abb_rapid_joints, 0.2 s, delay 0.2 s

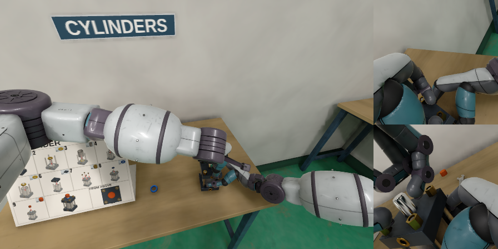R joints 71 68 -96 113 82 11 52, 574 -143 897, 1 91 -42, 100 -1 2, 49, tips 25 20 153, 30 89 154, 7 91 153. L joints 103 20 -102 119 43 -71 81, 545 -169 986, -1 0 -100, -87 48 1, 11, tips 24 -36 133, 26 -80 135, 9 -55 93. Torso joints 519. Base. Camera 170 -8 1506, 79 -7 -61, -9 -100 0
T_ROB_R: MoveAbsJ [70.8,67.6,-95.7,112.9,82.3,11.1,52.1], vmax, fine, tool0;
T_ROB_R: g_MoveTo 49.2;
T_ROB_R: Set_thumb [24.5,20.2,153.5];
T_ROB_R: Set_index [29.6,88.7,154.5];
T_ROB_R: Set_middle [7.4,91.0,152.8];
T_ROB_L: MoveAbsJ [103.2,19.5,-102.2,118.9,43.4,-71.0,81.2], vmax, fine, tool0;
T_ROB_L: g_MoveTo 10.9;
T_ROB_L: Set_thumb [24.3,-36.1,133.3];
T_ROB_L: Set_index [26.2,-80.3,135.4];
T_ROB_L: Set_middle [8.6,-54.5,92.8];
Set_torso [519.5];
Set_base [0.0,0.0,0.0];

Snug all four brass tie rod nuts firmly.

T_ROB_R: MoveAbsJ [71.2,67.3,-96.3,112.4,81.7,10.4,53.5], vmax, fine, tool0;
T_ROB_R: g_MoveTo 34.2;
T_ROB_R: Set_thumb [23.9,47.3,148.1];
T_ROB_R: Set_index [29.9,74.9,151.4];
T_ROB_R: Set_middle [5.8,83.0,152.2];
T_ROB_L: MoveAbsJ [101.7,19.0,-103.4,118.0,41.0,-70.8,82.5], vmax, fine, tool0;
T_ROB_L: g_MoveTo 11.2;
T_ROB_L: Set_thumb [24.2,-36.3,133.3];
T_ROB_L: Set_index [26.1,-80.4,135.4];
T_ROB_L: Set_middle [8.6,-53.8,93.0];
Set_base [0.0,0.1,0.0];
